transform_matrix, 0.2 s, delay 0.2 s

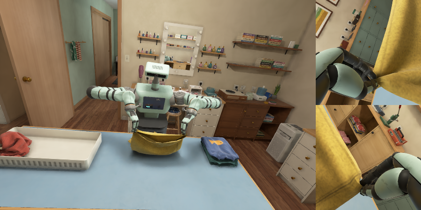R 571 -140 1029, 17 0 -99, 91 38 16, 0, tips 9 38 104, 17 45 106, 2 40 104. L 569 164 1029, 28 0 -96, -74 64 -22, 0, tips 14 -38 102, 17 -50 104, 4 -49 104. Base. Camera 1271 -110 1514, -91 12 -41, 8 99 11
right matrix: -0.376 0.911 0.170 0.571 0.924 0.381 -0.002 -0.140 -0.066 0.156 -0.986 1.029; gripper: 0.000; thumb: 0.009 0.038 0.104; index: 0.017 0.045 0.106; middle: 0.002 0.040 0.104
left matrix: -0.615 -0.737 0.282 0.569 -0.768 0.641 -0.001 0.164 -0.180 -0.217 -0.959 1.029; gripper: 0.000; thumb: 0.014 -0.038 0.102; index: 0.017 -0.050 0.104; middle: 0.004 -0.049 0.104
base: 0.000 0.000 0.000

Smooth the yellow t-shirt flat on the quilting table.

right matrix: -0.375 0.911 0.175 0.614 0.925 0.381 -0.001 -0.139 -0.067 0.161 -0.985 0.985; gripper: 0.001; thumb: 0.014 0.057 0.096; index: 0.016 0.027 0.099; middle: 0.004 0.035 0.102
left matrix: -0.613 -0.736 0.286 0.612 -0.768 0.640 -0.001 0.164 -0.183 -0.220 -0.958 0.987; thumb: 0.015 -0.048 0.097; index: 0.017 -0.041 0.101; middle: 0.004 -0.044 0.102
